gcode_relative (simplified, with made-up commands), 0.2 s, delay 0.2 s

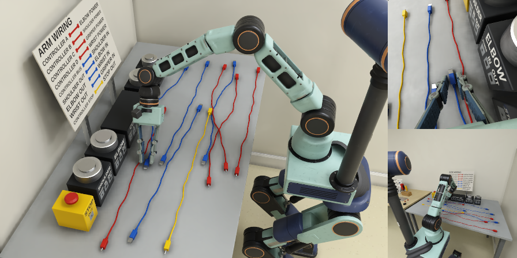R 574 172 29, -5 50 -86, 100 9 0, 23. Base. Camera 188 1059 1055, 17 -71 -68, -97 -24 0

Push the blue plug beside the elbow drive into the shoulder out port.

G91 G1 X0.0 Y0.0 Z0.0 A0.0 B0.0 C0.0 S0.0
